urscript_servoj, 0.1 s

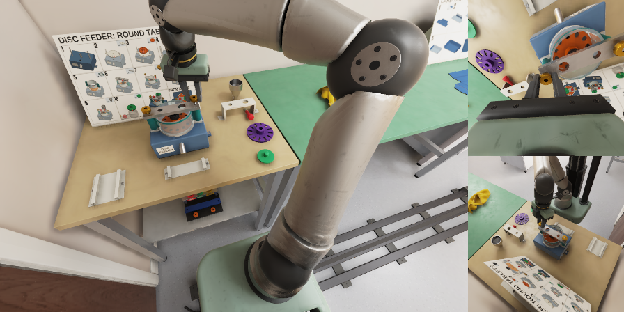R joints 51 25 89 93 -33 82 -121, 493 107 166, 15 -5 -99, 32 95 0, 24. Torso joints 330. Base. Camera 4 128 485, 59 -18 -79, -29 -96 0
servoj([0.8857, 0.4437, 1.5584, 1.6304, -0.5794, 1.4306, -2.1075])
rq_move(198)
set_torso([0.330])
set_base([0.000, 0.000, 0.0000])

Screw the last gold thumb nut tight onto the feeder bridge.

servoj([0.8876, 0.4453, 1.5567, 1.6437, -0.5822, 1.4183, -2.1034])
rq_move(255)
